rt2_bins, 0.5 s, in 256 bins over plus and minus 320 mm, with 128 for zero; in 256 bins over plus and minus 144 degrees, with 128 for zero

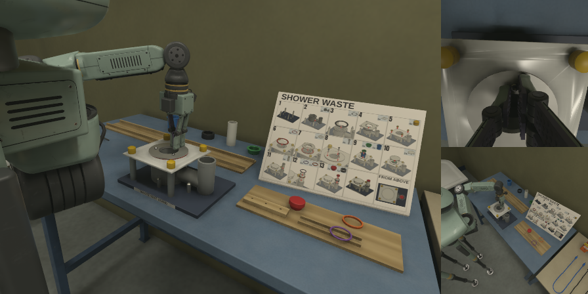R 599 73 969, 0 0 -100, 3 -100 0, 8. Base. Camera 40 -398 1252, 81 46 -37, 52 -85 7

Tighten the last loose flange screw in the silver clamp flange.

0 130 130 128 128 128 71 255 128 128 128
